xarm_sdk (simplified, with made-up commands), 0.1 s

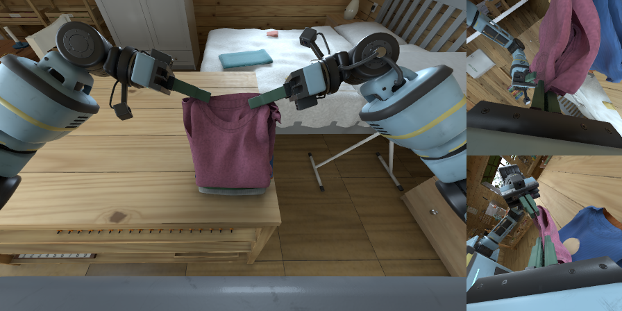R 515 -46 1052, -7 93 -37, 79 -18 -59, 4. L 524 61 1062, -6 -92 -38, 78 19 -59, 4. Base. Head 0 52. Camera 199 0 1275, 62 0 -79, 0 -100 0
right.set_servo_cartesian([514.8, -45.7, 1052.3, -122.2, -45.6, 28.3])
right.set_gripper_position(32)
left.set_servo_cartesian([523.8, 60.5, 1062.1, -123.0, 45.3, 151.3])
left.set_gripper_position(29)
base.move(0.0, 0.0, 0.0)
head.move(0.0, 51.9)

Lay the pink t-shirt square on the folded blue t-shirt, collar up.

right.set_servo_cartesian([531.5, -46.8, 1039.5, -119.2, -40.8, 24.7])
right.set_gripper_position(0)
left.set_servo_cartesian([540.7, 61.0, 1048.7, -120.6, 40.6, 155.0])
left.set_gripper_position(0)
base.move(0.0, -0.1, 0.0)
